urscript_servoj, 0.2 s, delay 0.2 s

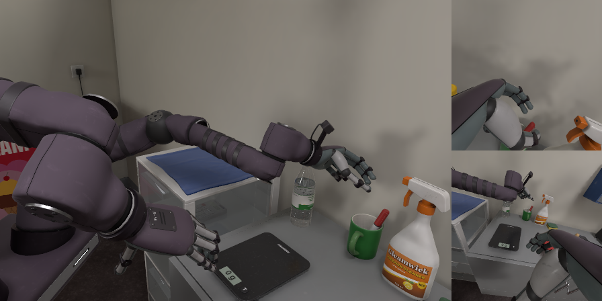R joints -47 9 -44 95 23 55 -32, 539 -161 142, -17 30 -94, 86 50 0, 114, tips 15 -24 137, 21 109 141, 4 109 141, -13 110 136, -28 111 118. L joints 14 59 48 63 -123 58 149, 930 205 137, 80 -24 -55, -29 -96 -1, 39, tips 15 -15 140, 24 -69 141, 6 -69 141, -9 -32 70, -22 -32 62. Torso joints 383. Camera 705 -570 509, -15 91 -38, 99 17 2
servoj([-0.8209, 0.1590, -0.7645, 1.6667, 0.4088, 0.9628, -0.5633]) # right
rq_move(0) # right
set_thumb([0.015, -0.024, 0.137]) # right
set_index([0.021, 0.109, 0.141]) # right
set_middle([0.004, 0.109, 0.141]) # right
set_ring([-0.013, 0.110, 0.136]) # right
set_little([-0.028, 0.111, 0.118]) # right
servoj([0.2527, 1.0327, 0.8312, 1.0974, -2.1455, 1.0106, 2.6015]) # left
rq_move(167) # left
set_thumb([0.015, -0.015, 0.140]) # left
set_index([0.024, -0.069, 0.141]) # left
set_middle([0.006, -0.069, 0.141]) # left
set_ring([-0.009, -0.032, 0.070]) # left
set_little([-0.022, -0.032, 0.062]) # left
set_torso([0.383])

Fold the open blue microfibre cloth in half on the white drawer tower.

servoj([-0.8219, 0.1589, -0.7645, 1.6652, 0.4073, 0.9635, -0.5611]) # right
servoj([0.2769, 0.7972, 0.9494, 1.3003, -1.8854, 1.1896, 2.3668]) # left
